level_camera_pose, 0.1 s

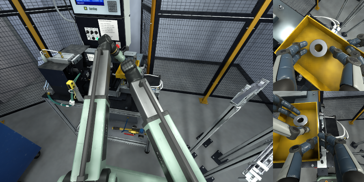R -4 452 635, 13 66 74, 98 0 -18, 0, tips 0 -8 144, 12 6 146, -12 6 146. L -50 453 714, 52 82 25, 40 2 -91, 60, tips 0 39 145, 12 -37 147, -12 -40 146. Camera 718, 0 70 71, 100 0 0
R499613409513566574598500482000t500500500i500500500m500500500 L487613428552582525540502409060t500500500i500500500m500500500

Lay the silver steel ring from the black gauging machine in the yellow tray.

Rt500515492i500488494m500487494 L487612428552582524540502409061i500499500m500497501
